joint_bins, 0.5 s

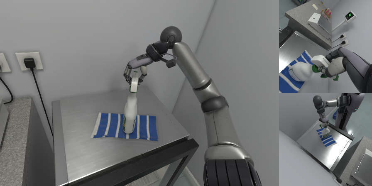R joints 143 95 78 97 -78 -95 -13, 387 -412 1143, 1 1 -100, 93 36 1, 17, tips 12 24 104, 14 55 105, 3 54 105, -11 54 102. Torso joints 754. Camera 262 38 1433, 17 -79 -58, -94 -31 15

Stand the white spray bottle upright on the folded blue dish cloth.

126 132 126 132 127 131 127 9 128 128 128 128 128 128 128 128 128 128 128 128 128
